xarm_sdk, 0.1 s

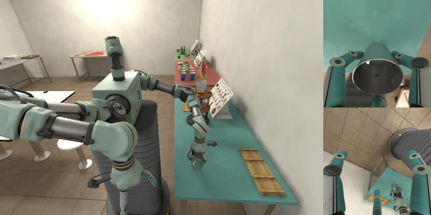R 172 -472 375, 0 0 -100, 0 100 0, 142, tips 0 -82 147, 71 41 147, -71 41 147. L 454 -82 109, 0 0 -100, 54 -84 0, 70, tips 0 44 146, 37 -21 146, -37 -21 146. Base. Camera 310 -753 867, -8 86 -50, 100 7 -4
right.set_servo_cartesian([172.3, -471.6, 375.4, -180.0, -0.1, 180.0])
right.set_gripper_position(850)
right.move_thumb(0.0, -81.8, 146.7)
right.move_index(70.7, 40.8, 146.7)
right.move_middle(-70.7, 40.8, 146.7)
left.set_servo_cartesian([453.9, -81.6, 108.6, 179.8, -0.2, 32.8])
left.set_gripper_position(421)
left.move_thumb(0.0, 44.5, 146.2)
left.move_index(37.1, -21.1, 146.1)
left.move_middle(-36.7, -21.4, 146.1)
base.move(0.0, 0.0, 0.0)

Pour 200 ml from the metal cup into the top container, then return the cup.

right.set_servo_cartesian([172.3, -471.3, 375.6, -179.9, -0.1, 180.0])
left.set_servo_cartesian([466.5, -41.2, 142.3, 180.0, -0.1, 32.6])
left.set_gripper_position(332)
left.move_thumb(0.0, 20.8, 139.8)
left.move_index(5.5, -3.0, 133.2)
left.move_middle(-5.2, -2.9, 132.8)
base.move(0.0, -0.1, 0.0)
